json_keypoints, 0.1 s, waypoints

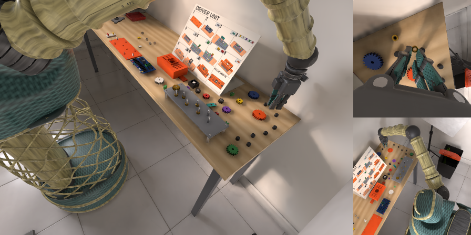R 836 -609 50, 7 -5 -100, -61 -79 0, 14. Base. Camera 128 -789 568, 42 50 -75, 81 -58 7
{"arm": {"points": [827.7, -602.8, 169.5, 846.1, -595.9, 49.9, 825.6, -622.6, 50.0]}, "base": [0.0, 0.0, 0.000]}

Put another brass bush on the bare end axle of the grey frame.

{"arm": {"points": [775.8, -590.2, 189.5, 789.6, -588.6, 69.9, 777.5, -604.6, 70.0]}, "base": [-0.2, 0.0, -0.001]}
